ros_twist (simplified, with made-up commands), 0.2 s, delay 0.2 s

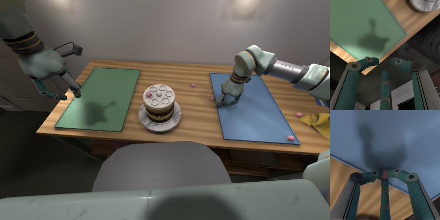R 477 -325 28, -1 0 -100, -100 9 1, 12, tips 0 -15 145, 13 7 145, -11 6 145. L 401 301 213, 0 0 -100, -35 -94 0, 32, tips 0 24 147, 21 -12 146, -21 -12 147. Base. Camera 98 -4 511, 58 -3 -81, -5 -100 0

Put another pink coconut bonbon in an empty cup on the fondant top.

right_twist: {linear: {x: -0.006, y: 0.014, z: 0.165}, angular: {x: 0.00, y: 0.01, z: 0.06}}
right_gripper: {position: 0.000}
right_thumb: {thumb_x: 0.000, thumb_y: 0.000, thumb_z: 0.000}
right_index: {index_x: 0.000, index_y: 0.000, index_z: 0.000}
right_middle: {middle_x: 0.000, middle_y: 0.000, middle_z: 0.000}
left_twist: {linear: {x: 0.000, y: 0.000, z: 0.000}, angular: {x: 0.00, y: 0.00, z: 0.00}}
left_gripper: {position: 0.032}
left_thumb: {thumb_x: 0.000, thumb_y: 0.000, thumb_z: 0.000}
left_index: {index_x: 0.000, index_y: 0.000, index_z: 0.000}
left_middle: {middle_x: 0.000, middle_y: 0.000, middle_z: 0.000}
cmd_vel: {linear: {x: 0.000, y: 0.000}, angular: {z: 0.00}}
